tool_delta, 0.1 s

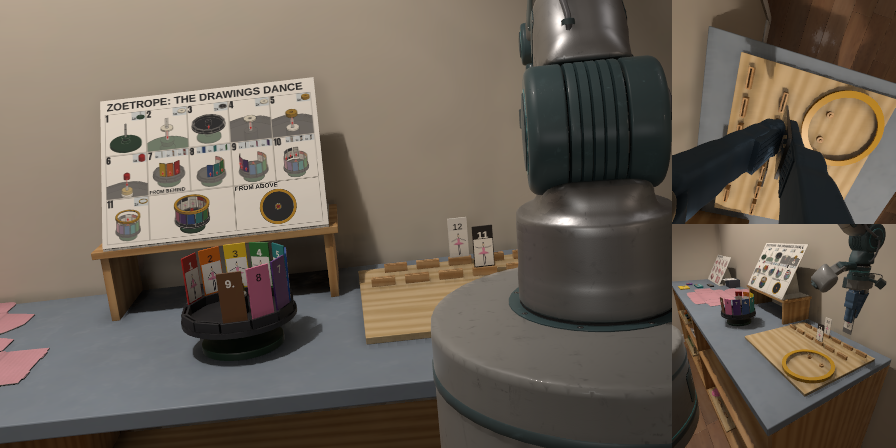R 359 295 1379, 0 100 0, -1 0 -100, 2. Base. Camera 1213, -3 23 97, 99 11 0

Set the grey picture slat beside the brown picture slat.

R494503499500500504498 B500500500
